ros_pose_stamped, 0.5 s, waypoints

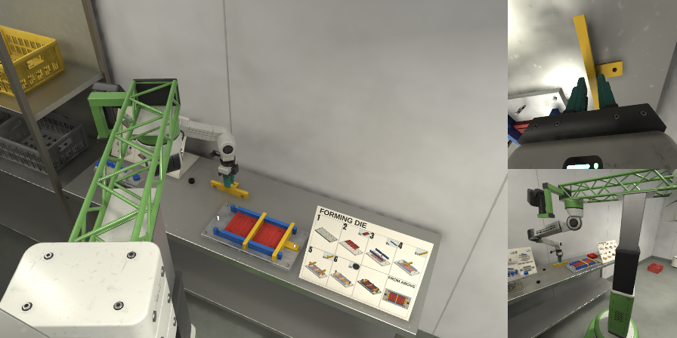R 701 -185 58, 0 0 -100, 89 -46 0, 23. Base. Camera -845 -316 1475, 76 1 -65, 0 -100 -1
pose: {position: {x: 0.7009, y: -0.1846, z: 0.0584}, orientation: {x: -0.854, y: -0.521, z: 0.000, w: 0.001}}
gripper: {position: 0.0226}
base: {forward: 0.0000, left: 0.0000, turn_left: 0.000}

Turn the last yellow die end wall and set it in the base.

pose: {position: {x: 0.7009, y: -0.1832, z: 0.0304}, orientation: {x: -0.854, y: -0.521, z: 0.000, w: 0.001}}
gripper: {position: 0.0276}
base: {forward: 0.0000, left: -0.0001, turn_left: 0.000}
